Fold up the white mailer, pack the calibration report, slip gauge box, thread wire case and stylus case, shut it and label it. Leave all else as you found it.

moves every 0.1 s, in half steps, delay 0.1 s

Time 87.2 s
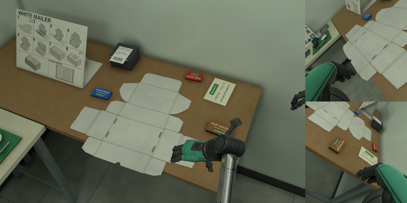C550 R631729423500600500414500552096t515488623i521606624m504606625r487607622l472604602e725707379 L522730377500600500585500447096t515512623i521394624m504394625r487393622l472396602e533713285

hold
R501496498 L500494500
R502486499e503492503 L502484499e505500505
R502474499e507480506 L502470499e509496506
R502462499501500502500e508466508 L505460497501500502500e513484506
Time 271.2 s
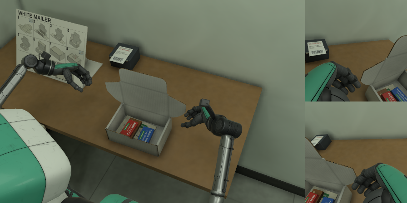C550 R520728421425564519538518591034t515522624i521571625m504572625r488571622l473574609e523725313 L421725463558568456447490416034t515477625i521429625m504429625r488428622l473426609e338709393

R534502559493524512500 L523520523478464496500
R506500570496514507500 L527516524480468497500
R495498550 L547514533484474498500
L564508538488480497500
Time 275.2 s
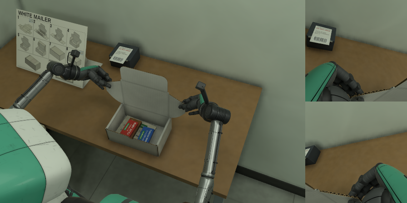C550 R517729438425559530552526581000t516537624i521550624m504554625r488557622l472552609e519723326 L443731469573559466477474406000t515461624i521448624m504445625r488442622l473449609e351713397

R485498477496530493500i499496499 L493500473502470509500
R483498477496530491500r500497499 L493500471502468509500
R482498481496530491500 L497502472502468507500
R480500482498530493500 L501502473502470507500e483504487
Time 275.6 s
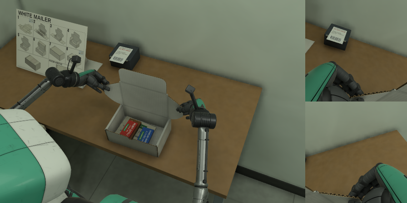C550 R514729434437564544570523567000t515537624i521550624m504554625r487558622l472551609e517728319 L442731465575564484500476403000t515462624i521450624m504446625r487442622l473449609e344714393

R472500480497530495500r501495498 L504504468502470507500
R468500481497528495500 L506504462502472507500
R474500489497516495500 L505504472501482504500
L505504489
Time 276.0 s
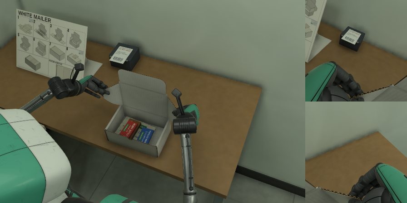C550 R510729430450567555584521550000t515538623i521551625m504554625r488556622l472551609e514732315 L442731459574567502521480404000t515462624i521449625m504446625r487444621l473449609e341716390

R495502503
R497502503499500502500
hold
Ri500494497r500499499 L505504497
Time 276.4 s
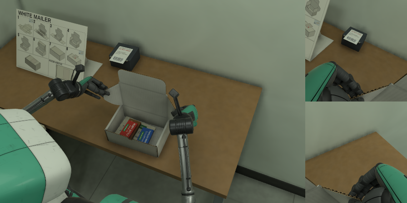C550 R510729430451567556585520549000t515538623i521551625m504554625r488555621l472551609e513732315 L442731459574567503522480405000t515462624i521449625m504446625r488444621l473449609e342716390

R491502502498500499500t502509497i500496498 L508504494499500502500t500490497i500504498m500503498
R472504497499510498500t502507498i500497499m501497499r500499500 L517506476501490504500t500493498i500503499m500502499
R448504492497522495500t502505499i499498499r499500500 L528508456500478506500t500495499i500503499r500500501
R435506495498528493500t501504499m500498499 L540510451502472507500t500496499i500503499r500499500
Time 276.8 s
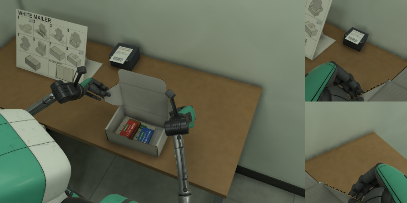C550 R507729429456568558588519544000t516538623i521552625m504553625r488555621l472551609e512733315 L443731456572569508528481406000t516462624i521447625m504446625r488445621l473449609e343717390

R434506505498528493500t500503499i500497499m500499500 L549510457505472505500t499496499m500501500
R442510509500520494500m500501501r501500500 L549514463503480503500t498496499i500504499r500501500
R450518509503510497500t498503499m500501500 L544520468504490501500r500499500
R460530494507500498500i500492498 L526532465507500498500t495494498m500499500
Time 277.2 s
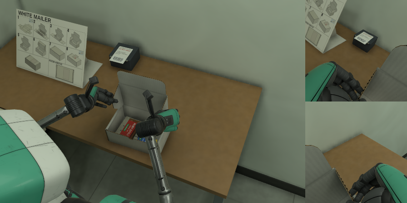C550 R496730429471570566595514526007t519534625i521559627m504553625r488555621l472551609e503737318 L450732448567570524546486413009t519466625i521440627m504446625r488444621l473449609e353723389

R469542477509496496500t496507498i500490497r500501500 L508542461509504496500m500499500r500499500e476514473
R477550471510494494500 L498552462510506494500t497492498i499512497m500500499
R484552475511494497500i499489497 L494554469508506494500r500499500
R494548476509494498500 L487550478507508496500t499491498
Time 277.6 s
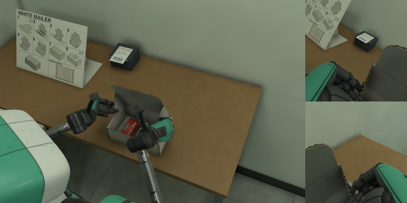C550 R492738423475565572596508526010t517532625i522563628m504553624r488556621l472551609e500741306 L449740440569565532547492412011t517467625i521437628m504447624r488443621l473449609e348727382

R502540478507494498500t499507499e514500446 L482542489505508497500
R504524486t500507498 L487526494502506499500t501492498m500500501
R501512496500496500500t501506498 L496512499i500509497
hold
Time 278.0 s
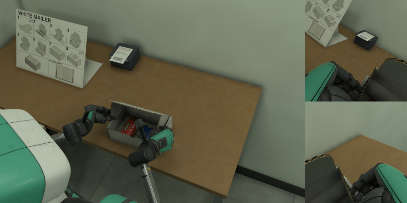C550 R492743419475562574596506528008t516534625i521560627m504553624r488556621l472551609e502741299 L446744439571562532545495411008t516466625i521440628m504447625r488442621l473449609e343727378

hold
Lt501494498i499506498
Lt500498500i500502500
Lt500501500i500499500m500499500l500499500
Lt500501500i500499500m500498500r500498500l500498500
Lt500502500i500498500m500497500r500497500l500497500
Lt500502500i500498500m500497500r500497500l500497500
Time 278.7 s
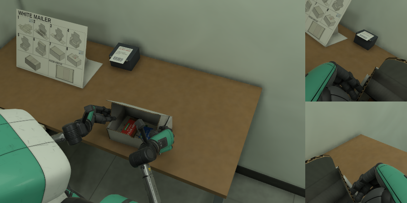C550 R492743419474562574596506529008t516534624i521560627m504553624r488556621l472551609e502741299 L446745438571563531544495411012t517468625i522438627m504445625r488441621l473447609e342727378

Lt500505500i500494499m500493500r500494500l500494500
Lt499506499i499493498m500491500r500492500l499489500
Lt499503499i499495497m500492500r500494500l498488500
Lr500499501l500492500
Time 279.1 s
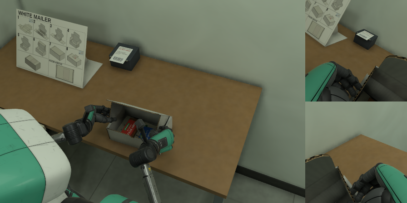C550 R492743420474562574596506529008t517534624i521560627m504553624r488556621l472551609e502741299 L446745439571563531544494410024t516473625i521431626m504437625r488433621l472438609e342727378

L496500499i500502500l501496500
L475500491i500503501r500501500l501498500
L454500488
L438494500500504500500e432456492
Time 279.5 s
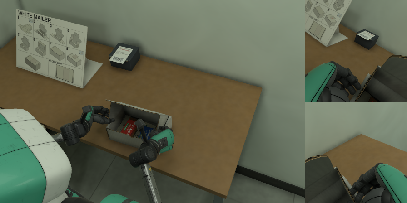C550 R492743420474562574596506529007t517534624i521559627m504553624r488556621l472551609e502741299 L443745437571563531544494410025t516473624i521433625m504434625r488434622l473432609e340726378

L435490518502510501500e427438501
L460484541501526504500
L491480556502542509500
L507474566504550509500
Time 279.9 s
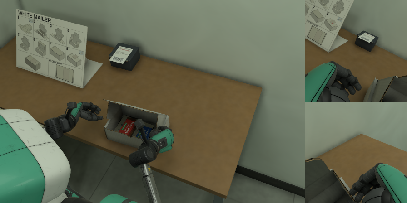C550 R492743420474563574596506529005t517535624i521558627m504553624r488556621l472551609e502741299 L433743442574564522531496405025t516473624i521433625m504434625r488433621l473431609e327715378

L511474567504552509500
L514474564504552509500
L518474558508552508500
L524476548512550507500
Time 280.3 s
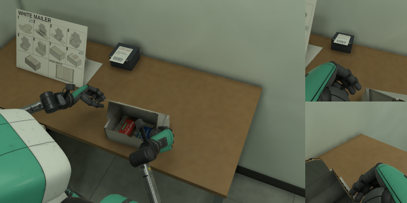C550 R492743420474563573596506529005t517535624i521557627m504553624r488556621l472551609e502741299 L436738455572569495494499400025t516473624i521433625m504434625r488433621l473431609e326704387

L534478534517548507500
L547482519521548506500
L553486510523546506500
L557488505525546507500
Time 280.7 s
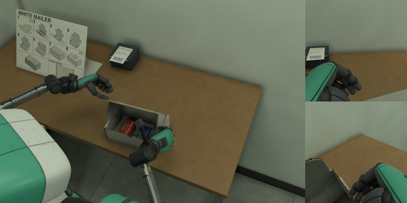C550 R492743420474563573596506529005t517535624i521557627m504553624r488556621l472551609e502741299 L443735460564574480460511409025t516473624i521433625m504434625r488433621l473431609e334700395

L557488503526546505500
L556488498526544505500
L557490495524540504500e562504525
L565492488520534503500e562500523
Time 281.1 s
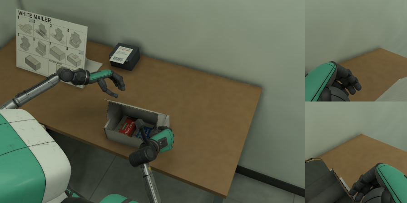C550 R492743420474563573596506529005t517535624i521557627m504553624r488556621l472551609e502741299 L455733460554580474432523430025t516473624i521433625m504434625r488433621l473431609e347703401

Rt500503500i500496499 L572498478516528502500
Rt500501500i500499500 L582506464510516503500
Rt500499500i500501500l500501500 L581512453
Ri500501500m500502500r500502500l500502500 L554518454502500501500
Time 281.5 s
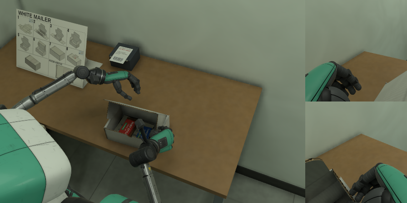C550 R492743420474563573596506529007t517534624i521558627m504553624r488556621l472551609e502741299 L473734453547584473421527445025t516473624i521433625m504434625r488433621l473431609e362704405

R501500496t500498500i500502500m500503500r500503500l500503500 L520520464
R508498477t500498500i500503500m500503500r500503500l500503500 L502514478
R520496458501498498500t500499500i500501500m500501500r500501500l500501500 L497508487t500501500
R534494449497492495500t500501499 L497510489
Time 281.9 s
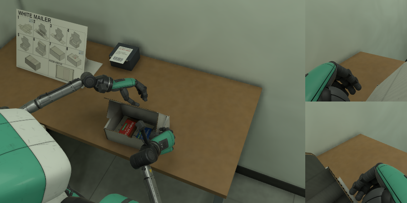C550 R493743417474563573595506529012t517531625i521560627m504556624r488559621l472554609e503741297 L475736448548584474421528445021t516470624i521433625m504434625r488433621l473431609e362705405

R543490456494484492500 L495514486t499504501
R528490472490476489500t499502500i500501499m500503501l500505500e561462473 L493522480t499505501
R507492489487470486500t498502501i500500499r500501500l500507500 L490530477t500506501
R492494498484466483500l500506500 L488536476t500506501
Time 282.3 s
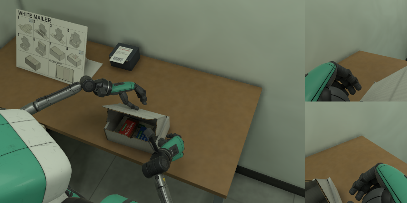C550 R500742409469568566591501542011t517533624i521560626m504557625r488559621l472556609e512735287 L474739445548584474421528445021t515469623i521433625m504434625r488433621l473431609e360706404

R485492500482460481500l500504500 L488540476t500507502
R484492500480458480500m500501500 L491540481t499508502
R485492500480458480500 L494536484t499509502
R484492500482460481500 L495530488
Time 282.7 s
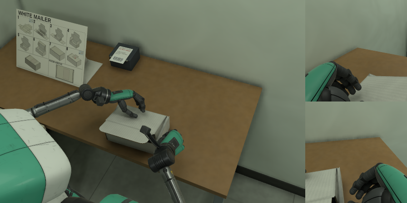C550 R496741408463581546575497566010t515534625i521560626m504559625r488560621l472562609e523728290 L473745441548584474421528445021t516469624i521433625m504434625r488433621l473431609e357709401

R481492501484464481500 L496524493t499509501
R479496501486468482500 Lt499509501
R475496500489470480500 L497508497t498509501
R453498498491466471500
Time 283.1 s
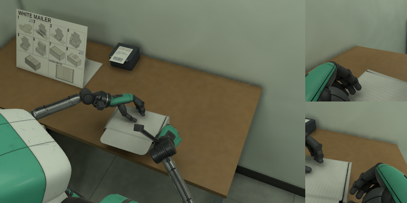C550 R492741407466590527555496583010t515534625i521560626m504560625r488560621l472562609e529723297 L472749440548584474421528445024t516473624i521433625m504434625r488433621l473431609e356711400

R427504495496464462500
R405510493506472456500e475518547
R391514490514482454500e457532546 Lt498506501
R385516488521488454500e442540547
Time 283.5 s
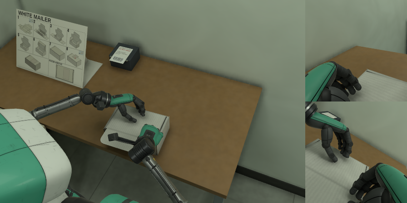C550 R477742406488597522532483593010t515535625i521560626m504560625r488560621l472562609e527724306 L472749440548584474421528445025t516474624i521433625m504434625r488433621l473431609e356711400

R393516490522490458500e439538544
R433508495513494474500 Lt498505501
R476502498
Lt497504501
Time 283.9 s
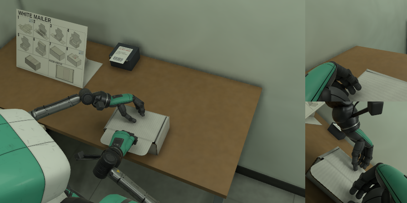C550 R460745404511594533521466592010t515534625i521560626m504560625r488560621l472562609e515731314 L472749440548584474421528445026t515474625i521433625m504434625r488433621l473431609e356711400

hold
R502500501 Lt498503500
Lt498502500
R500502500
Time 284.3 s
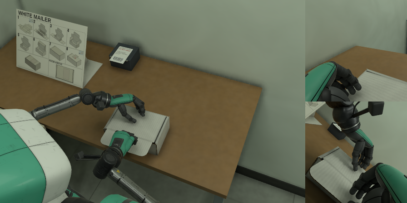C550 R460745404510594533521466592010t515534625i521560626m504560625r488560621l472562609e515731314 L472749440548584474421528445026t515474625i521433625m504434625r488433621l473431609e356711400

R499514498510494501500 Lt498502500
R496530493523488500500 L499502504
R497540489530490498500 L506492533500496500500t498501500e516490510
R496546491529494493500 L516480571500492500500
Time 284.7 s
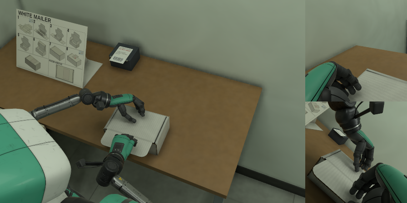C550 R459749404508590543516456589010t515535625i521560626m504560625r488560621l472562609e517731310 L472749441548584474421527445026t514475625i521434625m504434625r488433621l473431609e356711400

R497548495523498492500t500499499 L533484594t500498499
R499550498516500494500 L547504595500496500500t502498499
R499550496509500498500t500499500i500499500 L542536569t502498500
R499548496 L525564538t501499500
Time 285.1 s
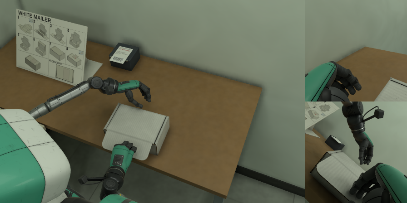C550 R459759403512581557513442581011t515534624i521560626m504560625r488560621l472562609e517732301 L480750460548584475423527442025t515473624i521433625m504434625r488433621l473431609e376709404

R496546491e497502495 L508556510
R495542488m500499501 L498526493
R498532491t500501500 L494506492
R501518498501500498500r500500501 L495502495500500500500
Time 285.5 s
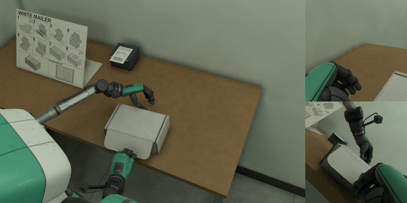C550 R458766401512581557513442580010t515533624i521559626m504558625r488560621l472562609e516733300 L481757461549584476424527442022t515471624i521433625m504434625r488433621l473431609e380711402

R503508505509500496500
R505502512520500493500t500499500i500501499m499501500r500501500l500501500 Lt501504501
R508496517525500490500t500497500i500503500m499504501r500503500l500503500 L501502498
R509490521528500489500t500499500i500501500r500502500l500501500 Lt501505501
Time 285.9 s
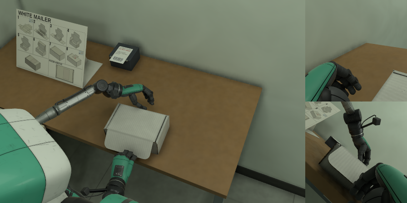C550 R459767402515575565510434574009t515534624i521560625m504556624r488559621l472563609e515734299 L481757461549584476424527442021t514469624i521433625m504434625r488433621l473431609e379711402

R511480528523500492500t500496500i500504500m500511502r499507501l500504500 Lt502506501
R514472533514500495500t500499500i500501500m500510502r499506501l500501500 Lt503507501
R515464535507500498500t500494500i500506500m500516502r499510501l500505500
R515460535t500499500i500501500m500511502r500506501l500501500 Lt504508501
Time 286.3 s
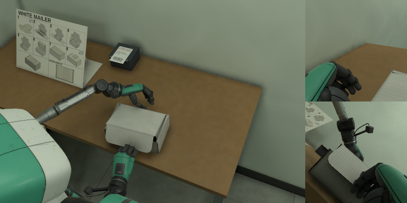C550 R461762408519565574506424565018t515530624i521564625m504563624r487565621l472566609e515734301 L481757461549584476424527442022t513470624i521433625m504434625r488433621l473431609e380711402

R514452533498500499500t500495500i500505500m500514502r500510500l500505500e512490524
R513450530495502503500m500511501r500504500e512488524
R514462535491502504500r500500499 Lt503506501
R515478537488500505500r500497500
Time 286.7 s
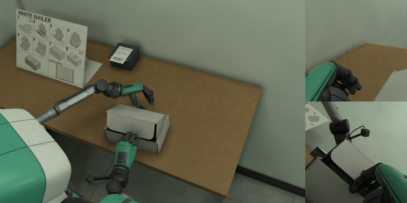C550 R463754414518567572507426566030t515526624i521568625m504573625r487572622l472571609e517732304 L481757461549584476423527442025t515473624i521433625m504434625r488433621l473431609e379711402

R511488528m500503501 Lt503505501
R505494512496500501500m500501501
Rm500500501 Lt502503501
R500498500500500500500m500500501
